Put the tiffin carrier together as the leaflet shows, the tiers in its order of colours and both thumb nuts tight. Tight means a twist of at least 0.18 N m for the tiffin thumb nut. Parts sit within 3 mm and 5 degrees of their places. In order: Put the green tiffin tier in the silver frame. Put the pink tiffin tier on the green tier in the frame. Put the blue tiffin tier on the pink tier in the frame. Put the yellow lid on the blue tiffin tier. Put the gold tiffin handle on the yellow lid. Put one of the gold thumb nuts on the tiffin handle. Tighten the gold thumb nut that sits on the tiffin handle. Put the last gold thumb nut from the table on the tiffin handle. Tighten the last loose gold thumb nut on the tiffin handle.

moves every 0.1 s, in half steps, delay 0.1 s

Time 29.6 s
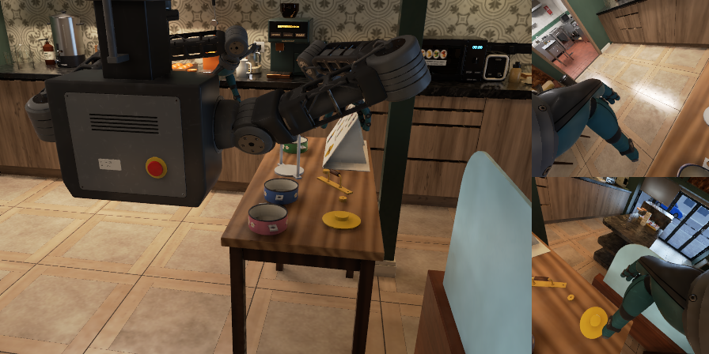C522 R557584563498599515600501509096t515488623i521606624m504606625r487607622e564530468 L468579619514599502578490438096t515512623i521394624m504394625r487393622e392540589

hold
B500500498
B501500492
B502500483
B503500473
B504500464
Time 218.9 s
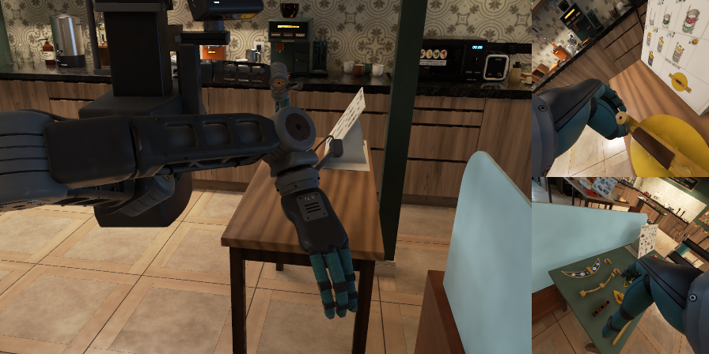C522 R524594388514599505527501404096t515488623i521606624m504606625r487607622e431540364 L519613686500600500485500401022t515471624i524433625m506434625r490459565e426558639

L500500500500548500500i499506499m500506499r500500497
L498500500500582500500r500500497
L498498498500594500500t500492498
L498498498500590500500t499492498r500500497
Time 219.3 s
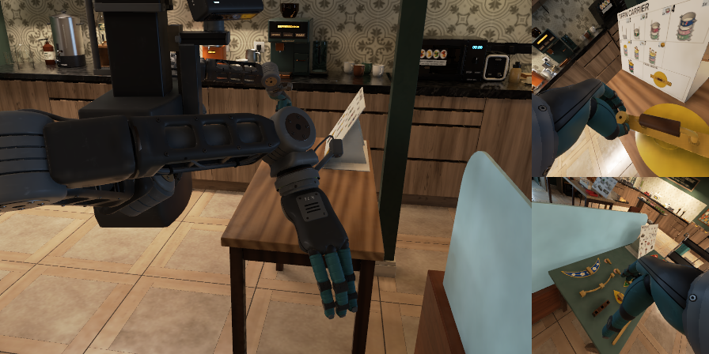C522 R524594388514599505527501404096t515488623i521606624m504606625r487607622e431540364 L519613686499600501442500418021t516470624i523433625m506435625r490459561e419556637

L498498498498584500500m500505498r500500497e474522496
L498500498498584498500
L500500498498584498500t499493498r500499498
L500500498500586500500
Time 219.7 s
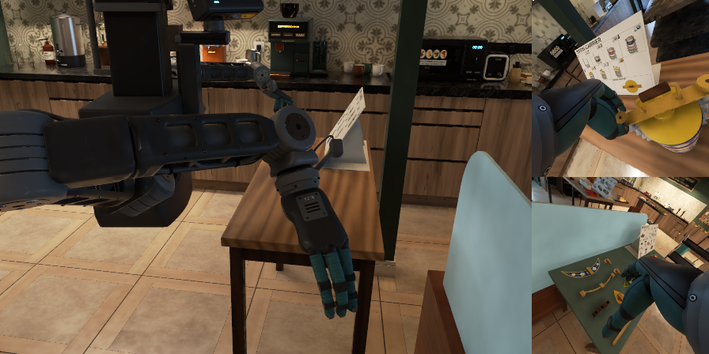C522 R524594388514599505527501404096t515488623i521606624m504606625r487607622e431540364 L519613686500600501407500464021t515470624i523433625m506434625r490459558e416562637

L500500498500590500500
L500500498500594500500r499499499
L502500498500602502500
L502500498500606502500
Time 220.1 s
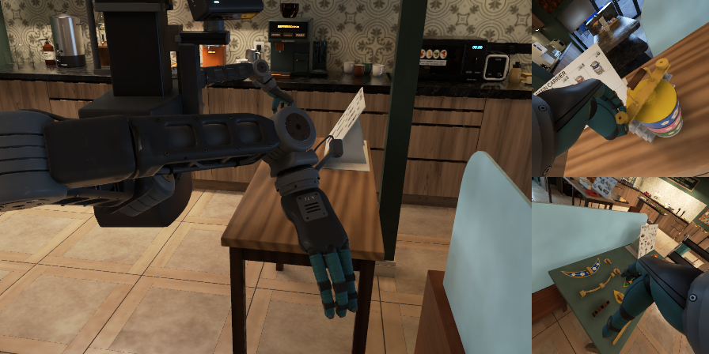C522 R524594388514599505527501404096t515488623i521606624m504606625r487607622e431540364 L519613687500600501407500537021t514471624i523434625m506435625r489458556e427570641

L503500497498576500500
L501500496498534500500
Lt501489498i500502499m500503499r500499499
L500500498
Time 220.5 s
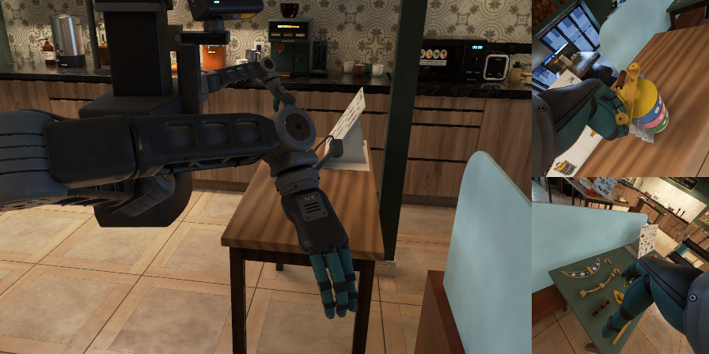C522 R524594388514599505527501404096t515488623i521606624m504606625r487607622e431540364 L519613687501600499419501558021t514472624i523435625m506436625r489457556e438572642

hold
L502498498502496500500t500494499i500501500m500502499
L504494499502492500500t500500499m500501500r500501501
L504494501500468500500t500502500i500498500m500498500
L502496502500430500500t500504500i500496500m500496500
